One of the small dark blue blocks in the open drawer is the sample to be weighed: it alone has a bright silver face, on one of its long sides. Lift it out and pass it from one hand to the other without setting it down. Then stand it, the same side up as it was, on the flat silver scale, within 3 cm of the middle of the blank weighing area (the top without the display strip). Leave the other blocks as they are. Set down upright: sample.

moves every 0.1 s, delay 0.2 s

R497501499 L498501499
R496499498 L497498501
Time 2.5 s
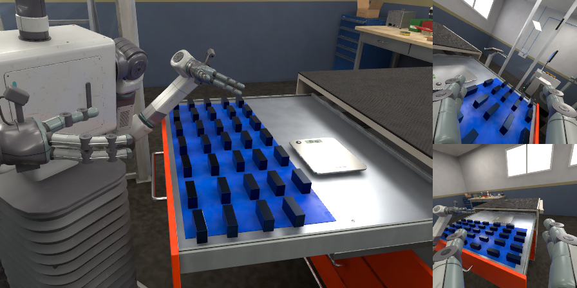C527 R453558376581509558558505419126t500425646i512574647m488574647e331617340 L505576502559508420429458443126t500575645i512426647m488426647e404637526

R496494499e520493495 L497493501e511494511
R495487499500500499500e519485496 L497487501e509486513
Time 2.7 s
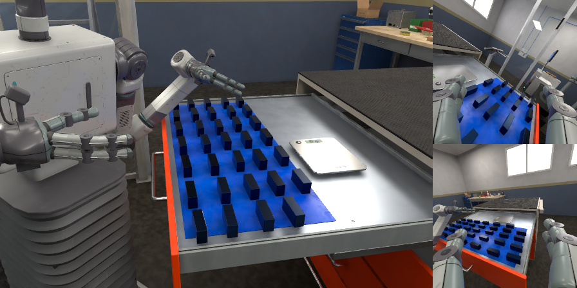C527 R453558375581509558558505419126t500425646i512574647m488574647e331617340 L505576502559508420429458443126t500575645i512426647m488426647e404637526

R495482499e517477496 L496481502500500499500e508480513
R495480499e517474495 L496478502e510478514
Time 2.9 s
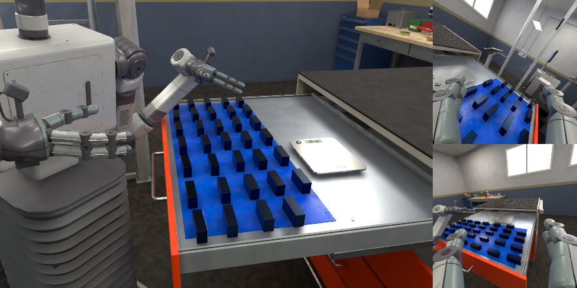C527 R453556375581508558558505419126t500425646i512574647m488574647e331616340 L505574501559508420429458444126t500575645i512426647m488426647e404636527

R496475498e520471493 L497474501e513477517
R497476498e520472493 L498475500e513478516
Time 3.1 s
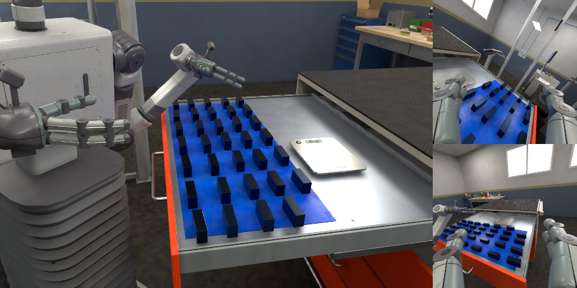C527 R453552376581508559558504419126t500425646i512574647m488574647e331612340 L505570502559508420429459444126t500575645i512426647m488426647e403632529

R498479498e519473494 L498477500e513478514
R497481498e518474495 L497479501e512479512
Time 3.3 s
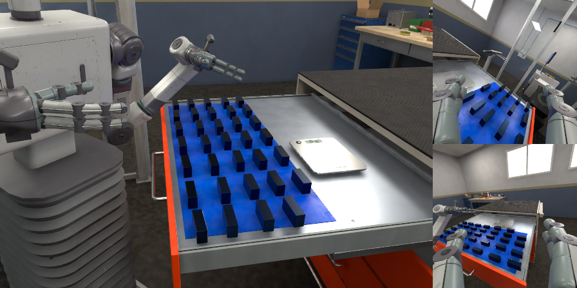C527 R453545376581508559558504419126t500425646i512574647m488574647e331606340 L504563502559508420428459443126t500575645i512426647m488426647e402627531

R496481497e519475496 L497480501e512479511
R496481497e519476496 L497480500e512479511
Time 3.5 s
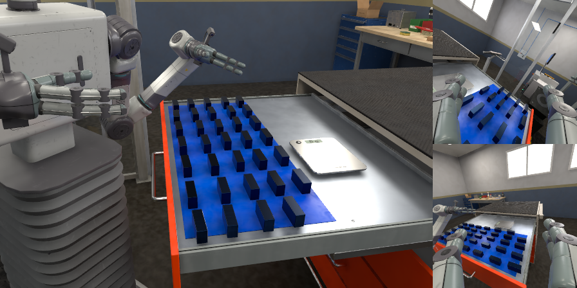C527 R453540376581508559558504419126t500425646i512574647m488574647e330600340 L505558502559508420428459444126t500575645i512426647m488426647e402622533

R497482498e519476496 L498481500e512479510
R497483498e519476496 L498481501e512479511
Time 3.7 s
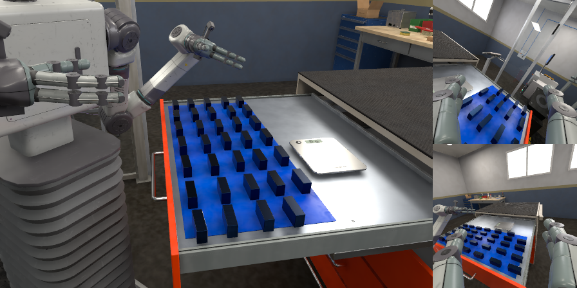C527 R453535376581508559558504419126t500425646i512574647m488574647e330595341 L504554502559508420429459444126t500575645i512426647m488426647e402617534

R497483498e519477496 L497481501e512479511
R497481498e521476495 L497480500e514479512
